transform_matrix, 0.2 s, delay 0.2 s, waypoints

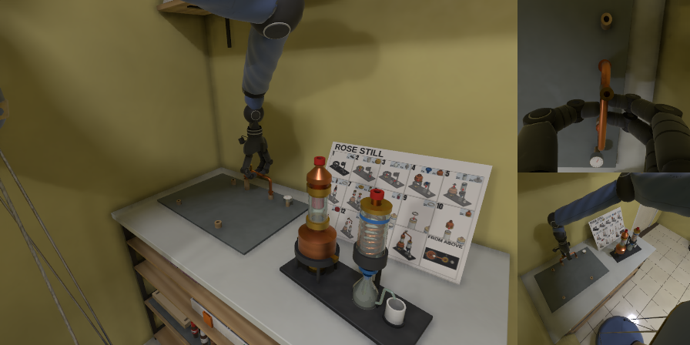R 861 -46 89, 3 5 -100, 100 -5 3, 6, tips 0 -15 157, 15 13 159, -15 14 159. Base. Camera 102 -747 535, 68 62 -38, 65 -75 -5
matrix: 0.049 0.998 0.033 0.861 0.997 -0.051 0.051 -0.046 0.052 0.031 -0.998 0.089; gripper: 0.006; thumb: 0.000 -0.015 0.157; index: 0.015 0.013 0.159; middle: -0.015 0.014 0.159
base: 0.000 0.000 0.000

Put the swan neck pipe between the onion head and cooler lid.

matrix: 0.041 0.999 0.025 0.861 0.998 -0.042 0.053 -0.047 0.054 0.023 -0.998 0.095; gripper: 0.000; thumb: 0.000 -0.007 0.152; index: 0.015 0.005 0.155; middle: -0.015 0.006 0.155
base: 0.001 -0.001 0.000
